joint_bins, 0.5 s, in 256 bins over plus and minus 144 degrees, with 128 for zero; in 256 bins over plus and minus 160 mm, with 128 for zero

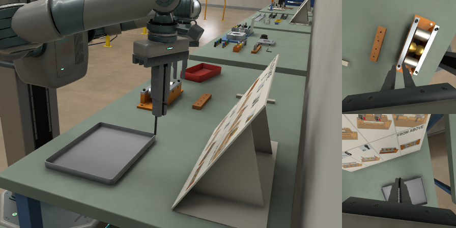R joints 111 44 -95 66 -80 105 -134, 694 -420 156, 0 0 -100, -39 -92 0, 4. L joints 102 31 -85 109 -77 97 -162, 547 111 80, 0 0 -100, -87 -49 0, 22. Torso joints 546. Base. Camera 986 -1111 467, -33 86 -39, 93 38 5

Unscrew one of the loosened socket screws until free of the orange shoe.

128 128 128 128 128 128 128 0 127 128 128 128 127 128 128 43 128 128 128 128
